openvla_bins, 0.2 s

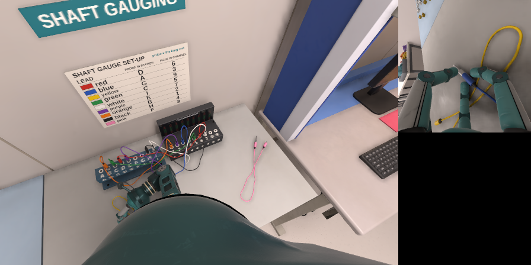R -300 352 760, -56 79 23, 46 7 89, 27, tips 0 -24 152, 18 11 152, -18 10 151. Base. Camera 1707, 0 -56 -83

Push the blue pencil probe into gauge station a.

128 128 128 128 128 128 72 128 128 128 129 128 128 127 128 129 128 128 128
